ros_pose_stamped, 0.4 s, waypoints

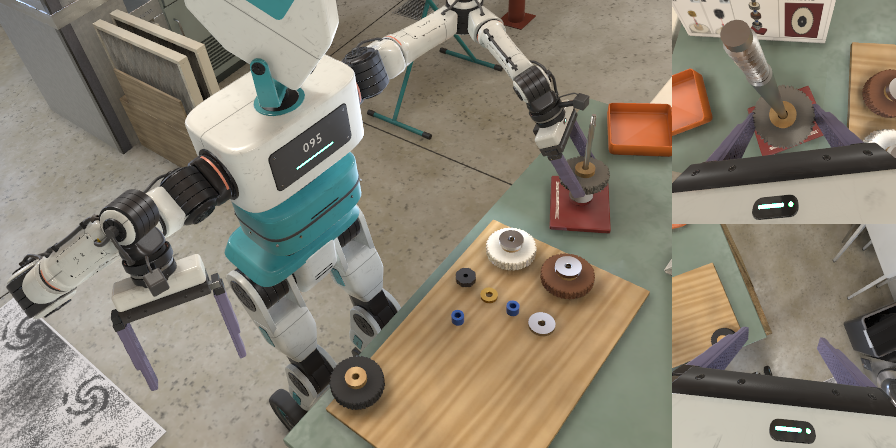R 367 -443 340, 31 -14 -94, -42 -91 0, 128. L 473 476 100, 47 17 -87, 34 -94 0, 101. Camera 982 -548 1166, -57 39 -72, 68 72 -15
right_pose: {position: {x: 0.3675, y: -0.4426, z: 0.3395}, orientation: {x: 0.962, y: -0.212, z: 0.169, w: 0.037}}
right_gripper: {position: 0.1280}
left_pose: {position: {x: 0.4728, y: 0.4757, z: 0.1003}, orientation: {x: -0.951, y: -0.167, z: -0.255, w: 0.045}}
left_gripper: {position: 0.1006}

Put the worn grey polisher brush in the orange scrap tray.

right_pose: {position: {x: 0.3674, y: -0.4427, z: 0.3398}, orientation: {x: 0.962, y: -0.212, z: 0.170, w: 0.037}}
left_pose: {position: {x: 0.4735, y: 0.4756, z: 0.2607}, orientation: {x: -0.951, y: -0.167, z: -0.255, w: 0.045}}
left_gripper: {position: 0.0928}
